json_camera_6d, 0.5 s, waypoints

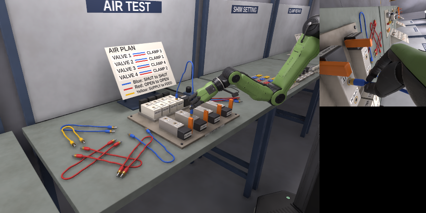R 153 -2 1022, -58 48 66, -61 29 -74, 0, tips 17 37 125, 21 56 126, 6 33 90, -10 40 107. Base. Camera 1361, 0 -92 -39
{"arm": {"position": [0.153, -0.002, 1.022], "rotation": [0.545, 0.829, -0.124, -0.605, 0.288, -0.742], "gripper": 0.000, "thumb": [0.017, 0.037, 0.125], "index": [0.021, 0.056, 0.126], "middle": [0.006, 0.033, 0.090], "ring": [-0.010, 0.040, 0.107]}, "base": [0.000, 0.000, 0.000]}

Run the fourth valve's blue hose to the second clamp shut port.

{"arm": {"position": [0.153, 0.002, 1.024], "rotation": [0.564, 0.815, -0.129, -0.607, 0.304, -0.734], "gripper": 0.000, "thumb": [0.017, 0.041, 0.124], "index": [0.021, 0.054, 0.126], "middle": [0.006, 0.033, 0.091], "ring": [-0.009, 0.037, 0.104]}, "base": [0.000, 0.000, 0.000]}
